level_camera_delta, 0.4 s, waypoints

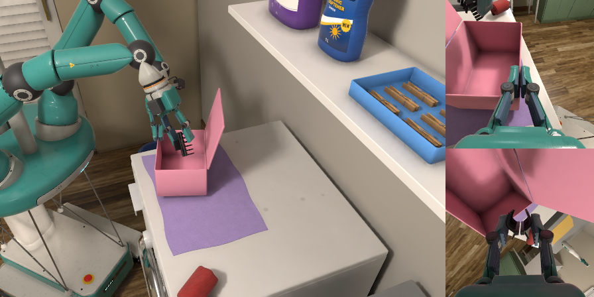R -107 624 775, 40 87 -29, 84 -47 -27, 34. L -190 691 870, 7 40 -91, -100 -1 -8, 2. Camera 1665, 0 65 76, 100 0 0

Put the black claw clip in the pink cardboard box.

R497522515510512502482 L500499500500500499498
